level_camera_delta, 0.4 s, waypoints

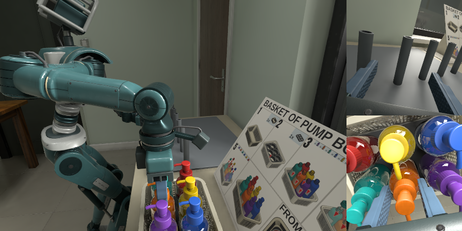R -37 303 344, 0 100 0, 9 0 -100, 42. L -70 346 901, 91 0 -42, -42 0 -91, 80. Base. Camera 1241, -1 34 94, 100 4 0

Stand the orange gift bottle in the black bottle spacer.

R500470500500500500500 L500500500500500500500
